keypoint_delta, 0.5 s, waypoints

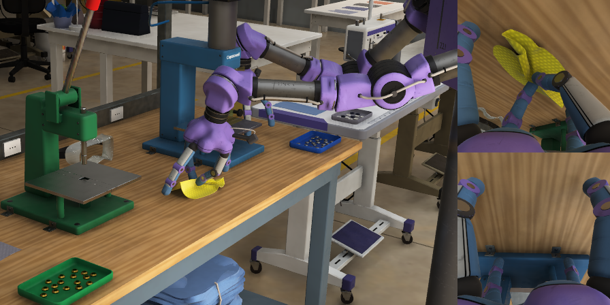R 61 695 2333, 0 100 0, 25 0 -97, 195, tips 0 -110 179, 109 0 179, 0 109 179, -109 0 179. L -51 704 1850, -23 96 18, 75 29 -60, 0, tips 0 8 178, 115 0 177, -4 -7 178, -116 0 177. Camera 737, 1 32 95, 100 -4 0

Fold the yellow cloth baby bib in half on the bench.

R500500500 L534477473496499501496499501t500471478i500500500m504539467r500500500
